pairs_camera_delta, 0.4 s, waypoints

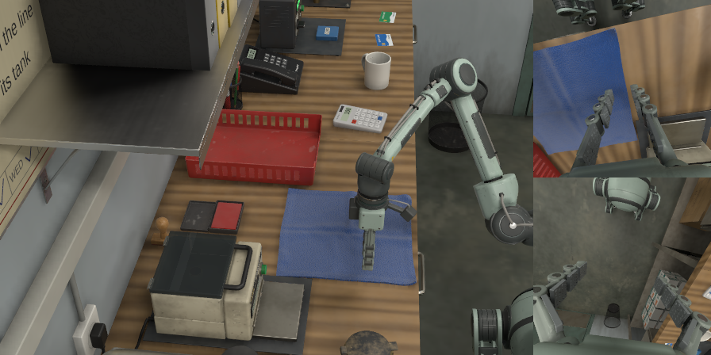R 791 -249 1939, 3 79 61, -99 -7 13, 116. L 225 174 1687, 3 79 61, -11 61 -78, 34. Camera 1256, -3 -79 -61

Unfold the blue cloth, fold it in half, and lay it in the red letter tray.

R: position x=+0 y=+0 z=+0 | L: position x=-1 y=+37 z=+31 rotation rx=+0.0 ry=+0.0 rz=-0.1
